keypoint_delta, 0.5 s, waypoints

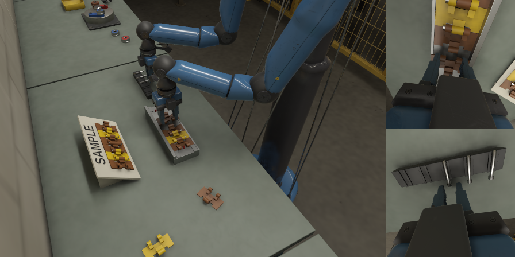R -187 761 1073, 0 100 0, -44 0 90, 24. L -89 733 776, 0 100 0, -90 0 -44, 43. Base. Camera 797, 0 71 70, 100 0 0

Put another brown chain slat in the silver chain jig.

R500503500 L502513490510500503491500495 B500500500
